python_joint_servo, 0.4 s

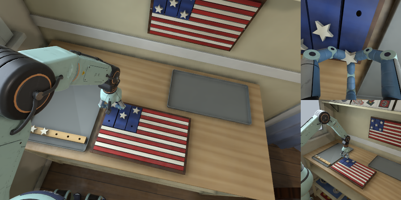R joints 17 45 95 0 37 -84, 511 -158 878, -1 -1 -100, 38 92 -2, 20, tips 0 -20 132, 14 9 132, -15 9 131. Torso joints 319. Base. Camera 160 -308 1647, 47 -3 -88, 14 -99 10
arm.servo_j([0.288, 0.785, 1.651, 0.006, 0.643, -1.470])
arm.gripper.move(0.020)
arm.move_thumb(0.000, -0.020, 0.132)
arm.move_index(0.014, 0.009, 0.132)
arm.move_middle(-0.015, 0.009, 0.131)
torso.move(0.319)
base.move(0.000, 0.000, 0.000)

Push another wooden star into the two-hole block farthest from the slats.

arm.servo_j([0.288, 0.791, 1.649, 0.006, 0.639, -1.471])
arm.gripper.move(0.005)
arm.move_thumb(0.000, -0.016, 0.130)
arm.move_index(0.014, 0.006, 0.131)
arm.move_middle(-0.015, 0.006, 0.130)
